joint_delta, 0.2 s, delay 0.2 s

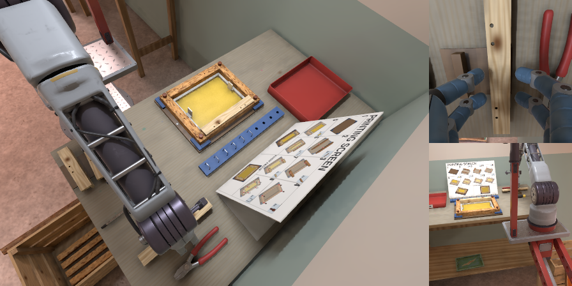R joints 2 50 72 0 57 -2, 983 -24 878, 0 0 -100, 100 0 0, 38, tips 18 -27 146, 18 27 146, -18 27 147, -18 -27 146. Torso joints 380. Base. Camera 1036 -15 1505, -27 35 -90, 65 75 10

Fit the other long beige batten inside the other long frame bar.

R500504503499491501501t500501500i500500500m500500500r500500500 B500500500
